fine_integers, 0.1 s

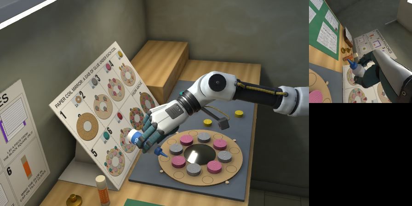R 575 -208 116, 63 3 -78, 47 78 41, 29, tips 15 23 124, 23 66 125, 7 67 125, -10 42 56, -22 42 51. Base. Camera 465 486 684, 10 -84 -53, -99 -8 -7
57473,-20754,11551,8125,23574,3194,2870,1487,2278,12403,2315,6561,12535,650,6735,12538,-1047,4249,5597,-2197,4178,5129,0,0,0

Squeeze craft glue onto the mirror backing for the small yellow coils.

57448,-21459,11495,6413,22941,1917,1394,1565,4343,11830,2195,5588,12254,581,5765,12197,-1022,4241,5602,-2143,4125,5160,2,9,1
